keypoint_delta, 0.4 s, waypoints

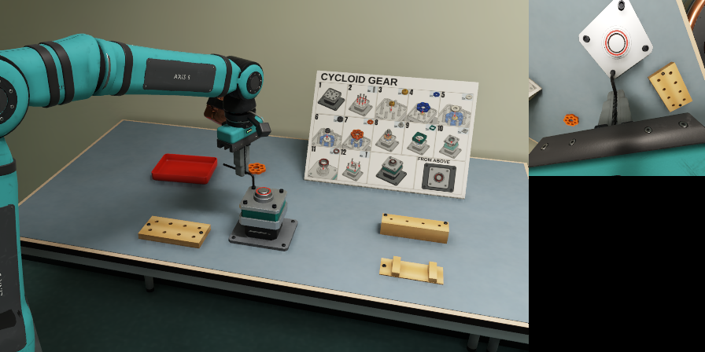R -57 613 1117, 0 100 0, -63 0 -78, 4. Camera 749, 0 49 87, 100 1 0

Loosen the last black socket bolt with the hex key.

R494500491492501497510501498
